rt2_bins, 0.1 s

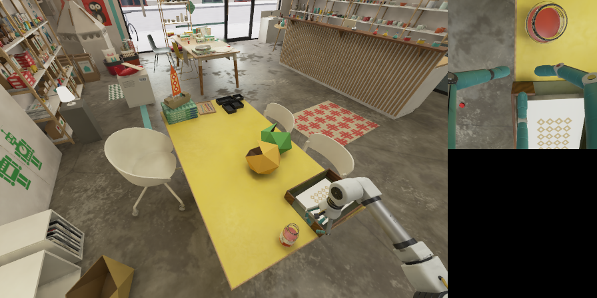R 468 -486 948, 1 0 -100, 99 -16 1, 42, tips 0 -27 199, 23 14 200, -23 14 200. Base. Head -7 43. Camera 160 -9 1790, 72 -9 -69, -12 -99 0

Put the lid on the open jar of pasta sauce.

0 128 128 128 128 128 128 194 128 128 128 128 128 128 128 128 128 126 112 123 128 128
